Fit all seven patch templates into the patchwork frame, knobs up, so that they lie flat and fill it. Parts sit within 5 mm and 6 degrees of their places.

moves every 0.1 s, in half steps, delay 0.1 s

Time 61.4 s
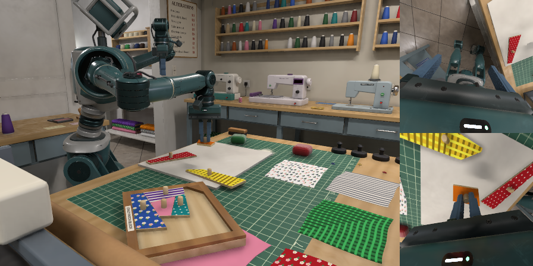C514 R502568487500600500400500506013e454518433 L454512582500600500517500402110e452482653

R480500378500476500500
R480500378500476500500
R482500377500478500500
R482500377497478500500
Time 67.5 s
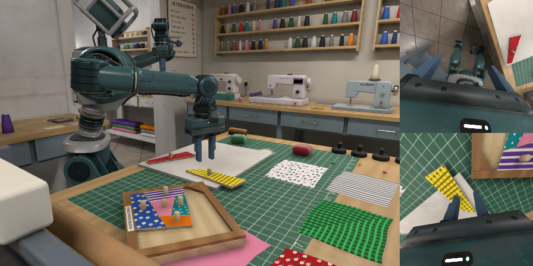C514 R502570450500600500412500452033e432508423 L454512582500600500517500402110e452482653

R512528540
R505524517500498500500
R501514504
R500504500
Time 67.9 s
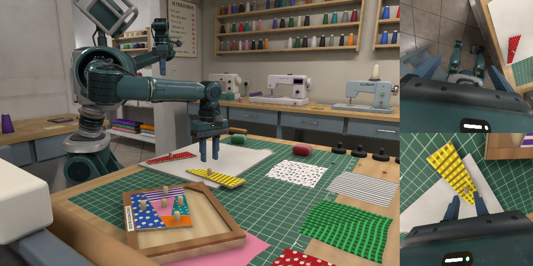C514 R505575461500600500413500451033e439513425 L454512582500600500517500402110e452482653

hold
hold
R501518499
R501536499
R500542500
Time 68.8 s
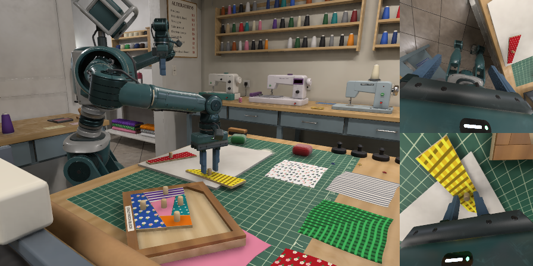C514 R505585461500600500413500451033e440515426 L454512582500600500517500402110e452482653

hold
hold
R500500500500500500467
hold
hold
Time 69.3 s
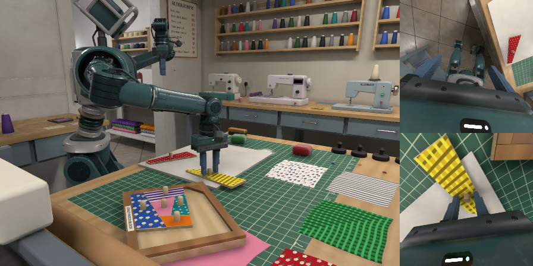C514 R505586461500600500413500451033e440515426 L454512582500600500517500402110e452482653

hold
hold
hold
R500494500
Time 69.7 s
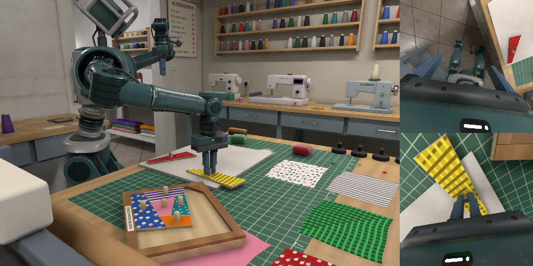C514 R505586461500600500413500451013e440515426 L454512582500600500517500402110e452482653

R500480500
R500462500
R500448500
R500448500
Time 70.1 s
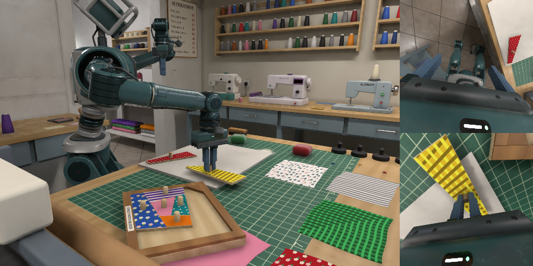C514 R505582461500600500413500451013e440514426 L454512582500600500517500402110e452482653

R500458500
R500474500
R500488500
hold
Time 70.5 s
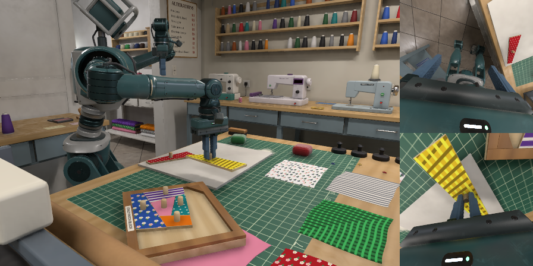C514 R505573461500600500413500451013e439512425 L454512582500600500517500402110e452482653

hold
hold
R498488489500504500500
R494476473500510500500
R489476443500520500500
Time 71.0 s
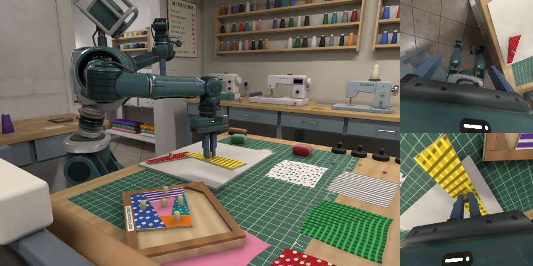C514 R505571460500600500412500452013e438511425 L454512582500600500517500402110e452482653

R484484413500528500500
R481492394500536500500
R478498388500542500500
R478500385499544499500
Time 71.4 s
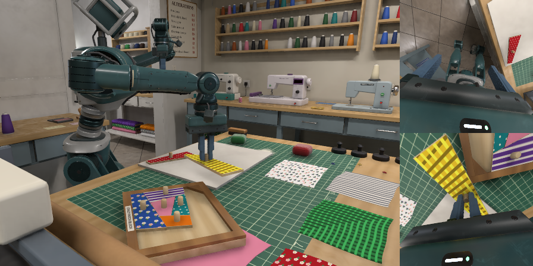C514 R501568439500600500403500475013e429506422 L454512582500600500517500402110e452482653

R480504387499542499500
R480512400499536501500
R482522414499530501500
R489536440499520499500
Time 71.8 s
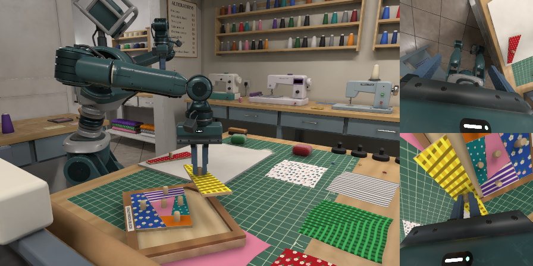C514 R497570416500600500400500505013e423501421 L454512582500600500517500402110e452482653

R493542468499512499500
R498536489
R500526497
hold
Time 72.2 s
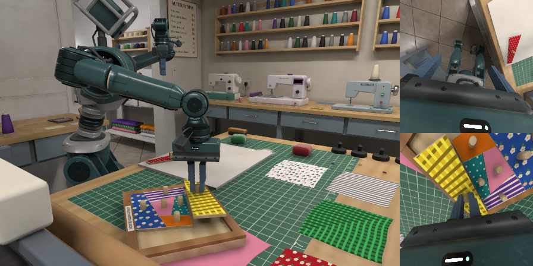C514 R495578409500600499401500513013e423502421 L454512582500600500517500402110e452482653

hold
R500500503
hold
R500500500
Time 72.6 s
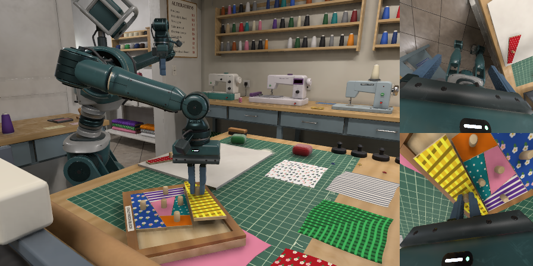C514 R495579410500600499401500513013e424502421 L454512582500600500517500402110e452482653

hold
R500500500501500501500
R499504499500500508500
R496508498496502514500
R497508497496502514500
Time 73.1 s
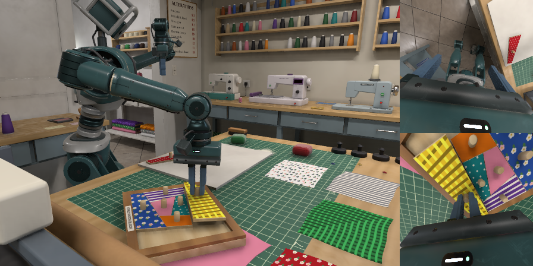C514 R495579410496600499401496513013e425503422 L454512582500600500517500402110e452482653

R500508500497500511500
R500506500
R500506500
R504504499
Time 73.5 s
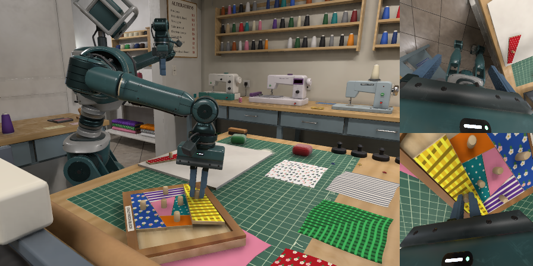C514 R495581409489599497401490514013e429506422 L454512582500600500517500402110e452482653

R510502502
R508502503502500496500
R501504501503500489500
R500506503504500486500
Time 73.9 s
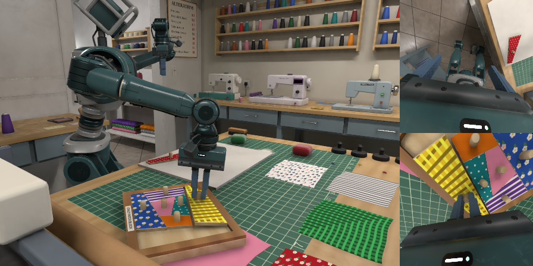C514 R496582410490600498401491513013e429507422 L454512582500600500517500402110e452482653

R498506507503500489500
R497504508502500490500
R497504505
hold
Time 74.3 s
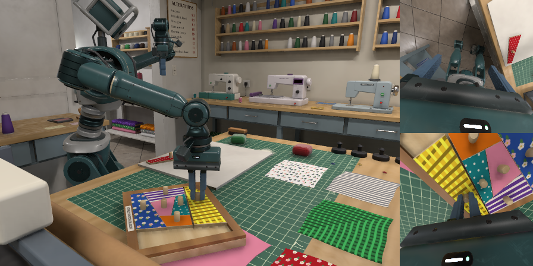C514 R496583410500600500401500513013e425503422 L454512582500600500517500402110e452482653

hold
hold
R498502504501500501515
hold
hold
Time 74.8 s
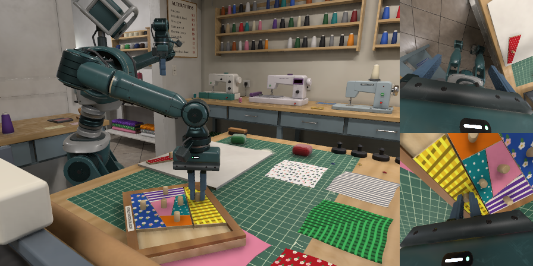C514 R495583411500600500401500513019e425503422 L454512582500600500517500402110e452482653

hold
R500496497
R500480497
R498460504500504500505
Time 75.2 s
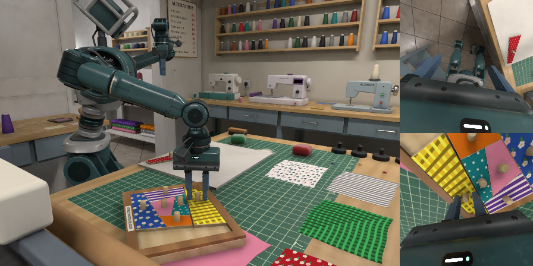C514 R495583411500600500401500513028e425503422 L454512582500600500517500402110e452482653

R491442526500518500500
R486438550500534500500e470484497
R479458575500548500500
R475482592500560500500
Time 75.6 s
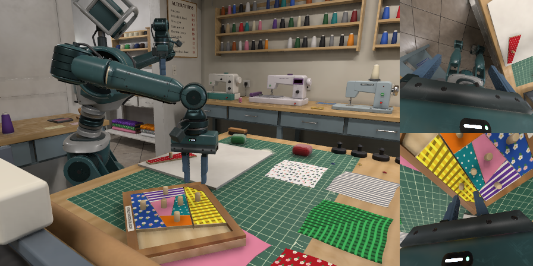C514 R494572417500600500404500527033e420500421 L454512582500600500517500402110e452482653

R475494598501566501500
R475498595501570501500
R474502591501572501500
R475502589503572500500
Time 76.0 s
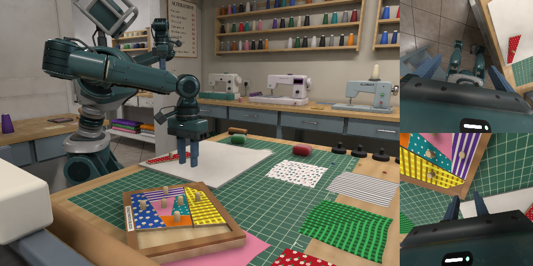C514 R488569437500600499427500568033e417497421 L454512582500600500517500402110e452482653

R477500588503572500500
R477500585501572501500
R477500585501574501500
R477502585500574500500
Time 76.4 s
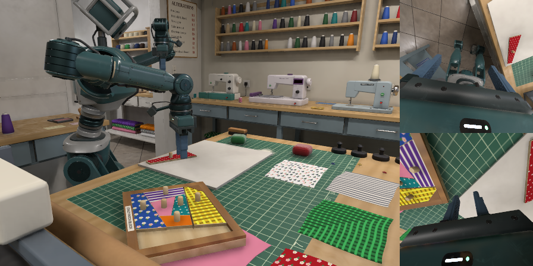C514 R483569456500600500473500596033e418498421 L454512582500600500517500402110e452482653

R475502586500574500500
R475500586501572501500
R475500589501572501500
R475500592501570501500
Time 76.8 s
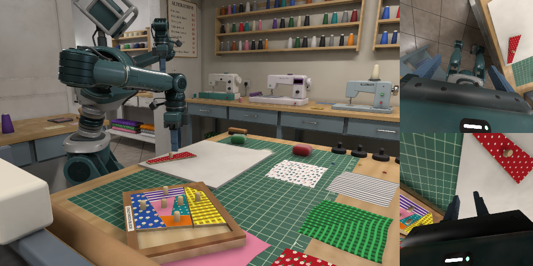C514 R478569475500600500528500596033e426503422 L454512582500600500517500402110e452482653

R475504592500568500500
R476508591500562500500e580556533
R480516577501550501500
R484522560501538501500
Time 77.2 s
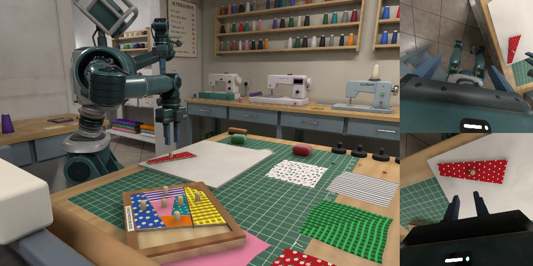C514 R472570496500600500571500571033e442515427 L454512582500600500517500402110e452482653

R488526535500526500500
R495524515500514500500
R497514505501506499500
hold
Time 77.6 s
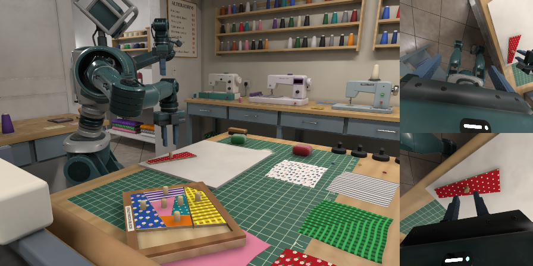C514 R470575504500600500583500555033e450522432 L454512582500600500517500402110e452482653

R500500500
hold
hold
R500502500
R501518499
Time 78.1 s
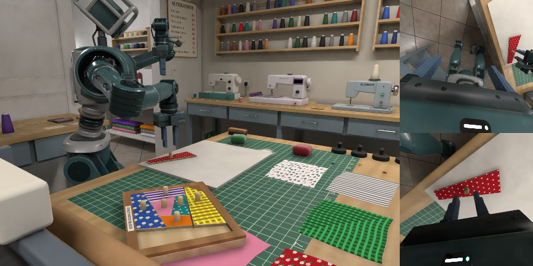C514 R470576505500600500584500554033e450522432 L454512582500600500517500402110e452482653

R501536499
R501540499
R501536501
R501526501500500500500
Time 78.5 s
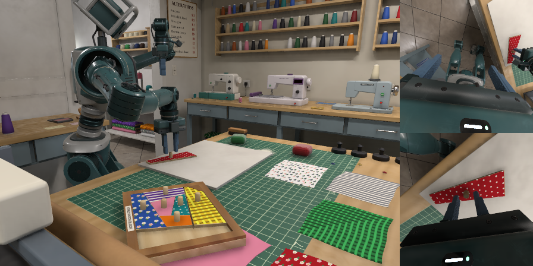C514 R470583504500600500584500554033e449524432 L454512582500600500517500402110e452482653

R500516500
hold
hold
R500500500500500500467
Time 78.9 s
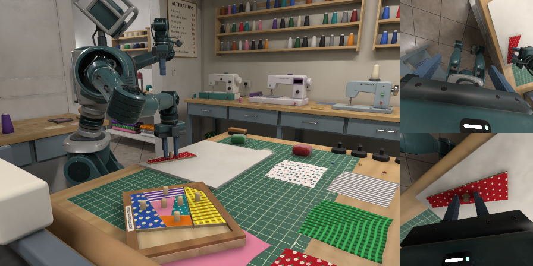C514 R470586505500600500584500554033e449526432 L454512582500600500517500402110e452482653

hold
hold
hold
hold
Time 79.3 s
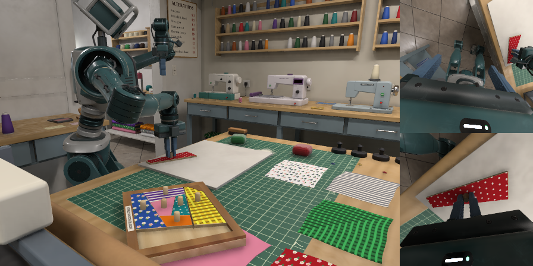C514 R470586505500600500584500554013e449526432 L454512582500600500517500402110e452482653

hold
R500498500
R500486500
R500472500
R500456500
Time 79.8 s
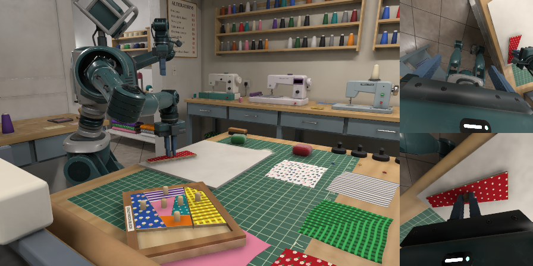C514 R470584505500600500584500554013e449526432 L454512582500600500517500402110e452482653

R500446500
R500452500
R500466500
R500482500
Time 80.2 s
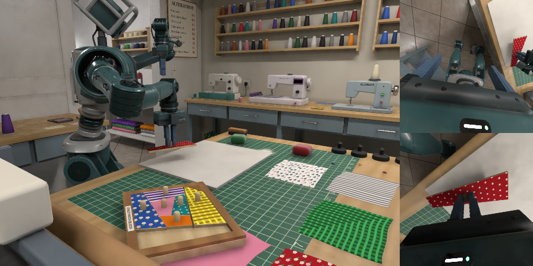C514 R470575505500600500584500554013e450522432 L454512582500600500517500402110e452482653

hold
hold
R502486487500494500500
R506474471500484500500
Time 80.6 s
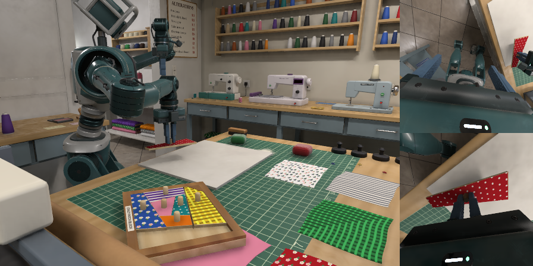C514 R470572504500600500584500554013e450522432 L454512582500600500517500402110e452482653

R509478441500470500500
R514486410500456500500
R514492396500446500500
R516496392499440499500
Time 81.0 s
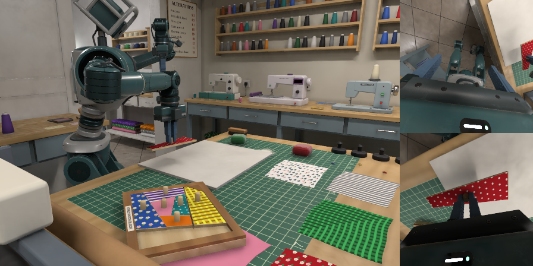C514 R472568489500600500567500575013e438512425 L454512582500600500517500402110e452482653

R516500395499438499500
R516500397500434500500e427454493
R516500397500432500500
R517500399499432499500
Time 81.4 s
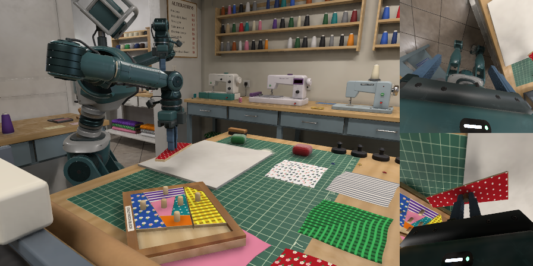C514 R476567466500600501525499597013e418498421 L454512582500600500517500402110e452482653

R514500402497430500500
R514500404497428500500
R515500403499428499500
R515500403500430500500
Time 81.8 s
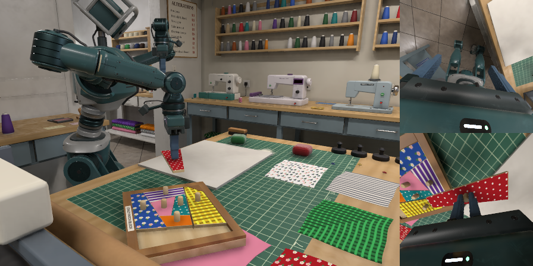C514 R479567444500600500472500596013e411492422 L454512582500600500517500402110e452482653

R515500403500430500500
R514500402499428499500e499510499
R514500402499430499500
R516498400497432500500
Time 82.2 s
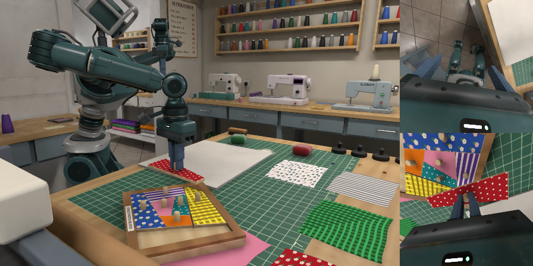C514 R482568422500600500427500569013e409492422 L454512582500600500517500402110e452482653

R517500399499432501500
R516500397499432501500
R517500393497434500500
R517502393499438499500
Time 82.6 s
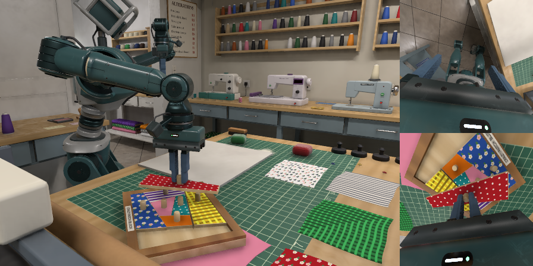C514 R485567400499600500403499525013e414496421 L454512582500600500517500402110e452482653

R516510397499446499500
R515520409497454500500
R511534437497464500500
R506542465499476501500
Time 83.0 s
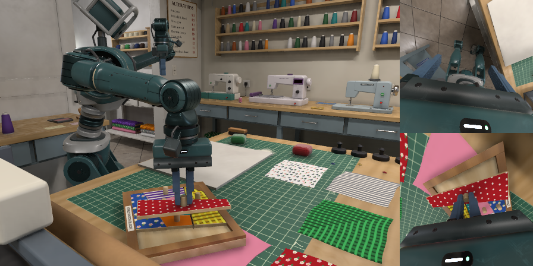C514 R488571379500600501401500487013e426504422 L454512582500600500517500402110e452482653

R504538483499488501500
R500528494
R500514500
hold
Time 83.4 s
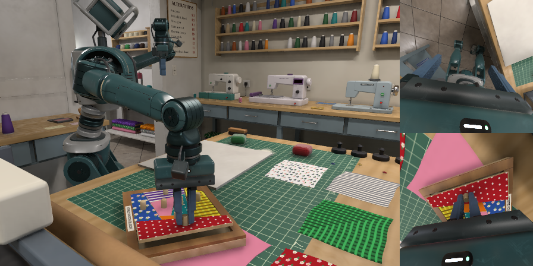C514 R489578376499600500402499479013e432509423 L454512582500600500517500402110e452482653

hold
R500500500
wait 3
R501504501504500502500
R502508506510500502500
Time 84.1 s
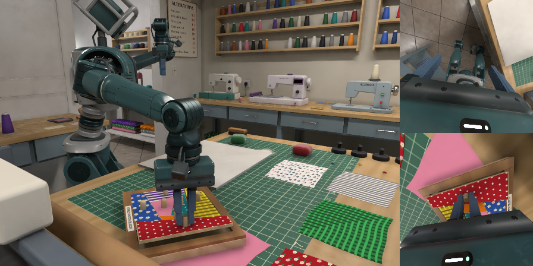C514 R489578376499600500402499479013e432509423 L454512582500600500517500402110e452482653

R502508506513500502500
R501504501511500501500
R500504500508500500500
R500506500
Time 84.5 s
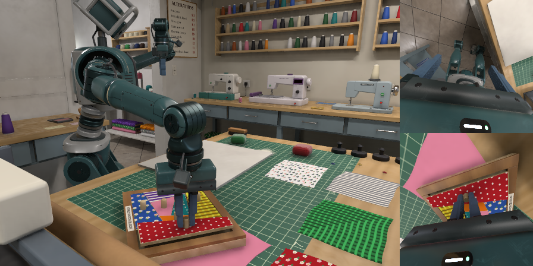C514 R489580377498600507402500479013e438513425 L454512582500600500517500402110e452482653

R499504499
R495502494
R493502493
R499504496497500500500
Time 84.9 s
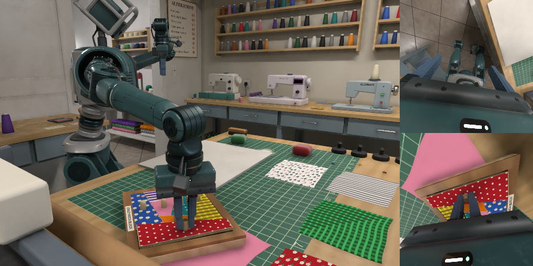C514 R489581376498599510402500479013e440514426 L454512582500600500517500402110e452482653

R499506496492500500500
R500508500486500499500
R500508500483500499500
R501508501
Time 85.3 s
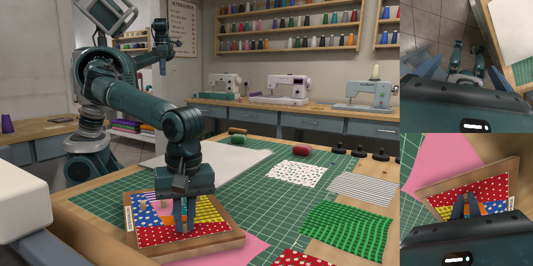C514 R489582376498600504402499479013e436512424 L454512582500600500517500402110e452482653

R501506501
hold
hold
R499502501500500500515
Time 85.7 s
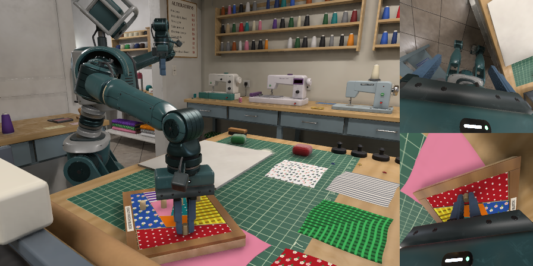C514 R489583376499600500402499479013e434511424 L454512582500600500517500402110e452482653

hold
hold
R500500500
R500498500
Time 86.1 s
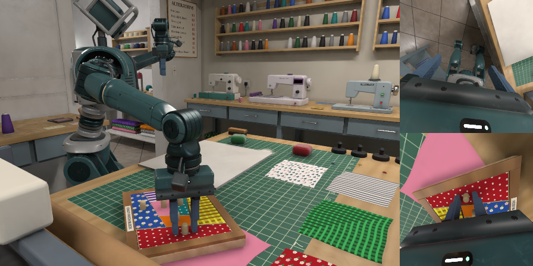C514 R489583376499600500402499479028e433510423 L454512582500600500517500402110e452482653

R500482500
R500456500500500500538
R501422501
R500394506
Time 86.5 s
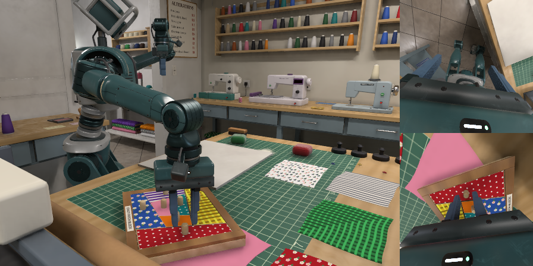C514 R489577376499600500402499479033e432509423 L454512582500600500517500402110e452482653

R495386518
R488392535
R483424553e449472491
R478466565e439474495
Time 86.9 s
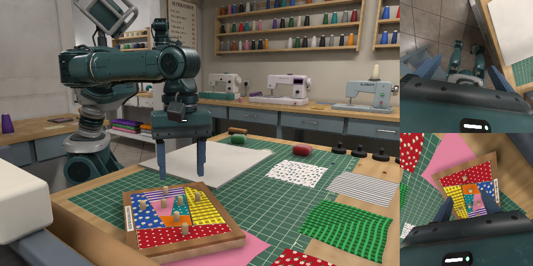C514 R487553381499600499402499479066e425502422 L454512582500600500517500402110e452482653

R481494560e448480498
R486502542
R494504524
hold
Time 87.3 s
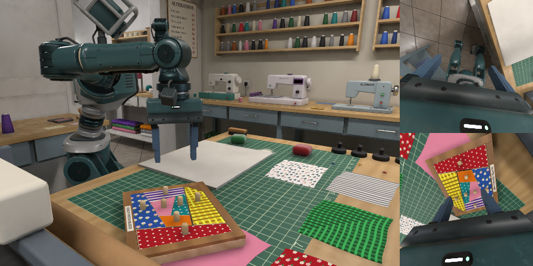C514 R484550392499600499402499479066e415498421 L454512582500600500517500402110e452482653

hold
R500500500
hold
hold
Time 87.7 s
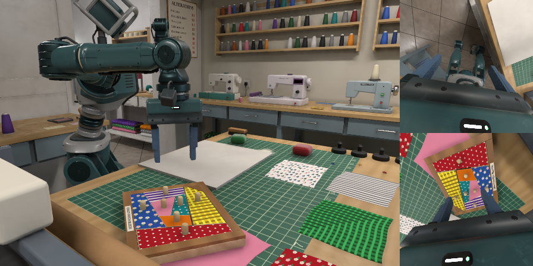C514 R484551393499600500402499479066e414498421 L454512582500600500517500402110e452482653

hold
hold
hold
hold
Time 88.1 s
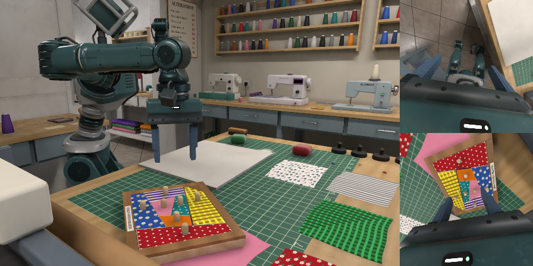C514 R484551393499600500402499479066e414498421 L454512582500600500517500402110e452482653

done
